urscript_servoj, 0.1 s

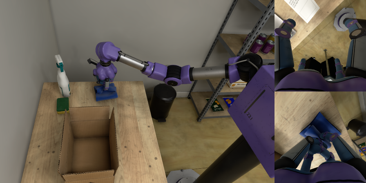R joints 49 27 58 73 -140 -146, 683 -540 59, 1 0 -100, -100 -9 -1, 0, tips 0 20 147, 12 0 179, 0 -23 110, -13 0 180. L joints -1 137 118 -70 81 -93, 444 405 299, 0 0 -100, 0 -100 0, 195, tips 0 110 179, 110 0 179, 0 -110 179, -110 0 179. Camera 781 300 940, -24 -64 -73, -97 21 13
servoj([0.8567, 0.4795, 1.0073, 1.2708, -2.4397, -2.5527]) # right
rq_move(255) # right
set_thumb([0.000, 0.020, 0.147]) # right
set_index([0.012, 0.000, 0.179]) # right
set_middle([0.000, -0.023, 0.110]) # right
set_ring([-0.013, 0.000, 0.180]) # right
servoj([-0.0251, 2.3938, 2.0556, -1.2239, 1.4180, -1.6289]) # left
rq_move(0) # left
set_thumb([0.000, 0.110, 0.179]) # left
set_index([0.110, 0.000, 0.179]) # left
set_middle([0.000, -0.110, 0.179]) # left
set_ring([-0.110, 0.000, 0.179]) # left

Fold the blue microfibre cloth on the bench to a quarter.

servoj([0.8439, 0.4772, 0.9836, 1.2208, -2.3751, -2.6110]) # right
set_thumb([0.000, 0.028, 0.136]) # right
set_index([0.005, 0.000, 0.176]) # right
set_middle([0.000, -0.026, 0.114]) # right
set_ring([-0.005, 0.000, 0.176]) # right
